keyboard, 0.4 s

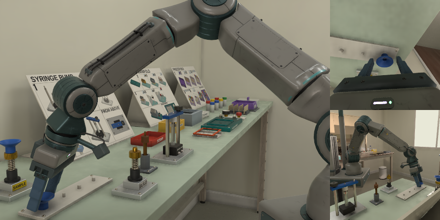R -252 285 677, -35 94 5, -11 1 -99, 66. Camera 318, 0 15 99, 100 -1 0

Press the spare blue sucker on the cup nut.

> a1 x27
